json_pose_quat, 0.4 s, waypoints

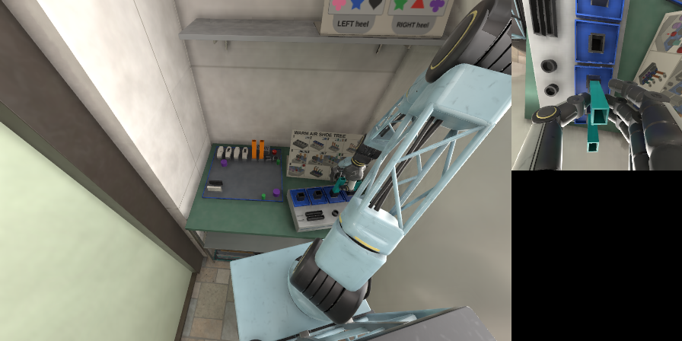R 457 -363 180, 8 3 -100, 99 -7 8, 17, tips 0 -21 176, 30 28 178, 0 19 179, -30 28 178. Base. Camera 15 186 951, 62 -14 -77, -22 -98 0
{"arm": {"position": [0.457, -0.363, 0.180], "rotation": [0.018, 0.730, 0.682, 0.039], "gripper": 0.017, "thumb": [0.000, -0.021, 0.176], "index": [0.030, 0.028, 0.178], "middle": [0.000, 0.019, 0.179], "ring": [-0.030, 0.028, 0.178]}, "base": [0.000, 0.000, 0.000]}

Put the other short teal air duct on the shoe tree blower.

{"arm": {"position": [0.457, -0.362, 0.169], "gripper": 0.002, "thumb": [0.000, -0.012, 0.172], "middle": [0.000, 0.005, 0.174], "ring": [-0.030, 0.028, 0.179]}}
